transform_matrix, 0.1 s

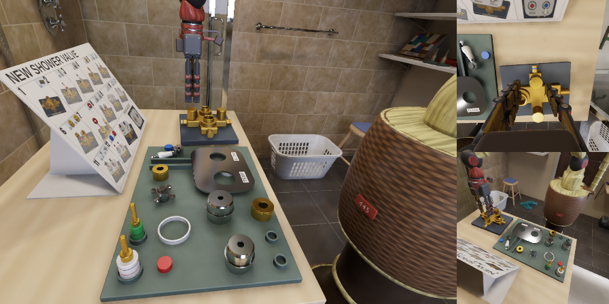R 566 -449 141, 0 0 -100, -4 -100 0, 50. Camera 631 310 372, -23 -83 -51, -97 22 8
matrix: 0.999 -0.041 0.004 0.566 -0.041 -0.999 -0.001 -0.449 0.004 0.001 -1.000 0.141; gripper: 0.050

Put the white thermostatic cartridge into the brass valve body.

matrix: 0.999 -0.041 0.003 0.576 -0.041 -0.999 0.000 -0.413 0.003 0.000 -1.000 0.150; gripper: 0.054
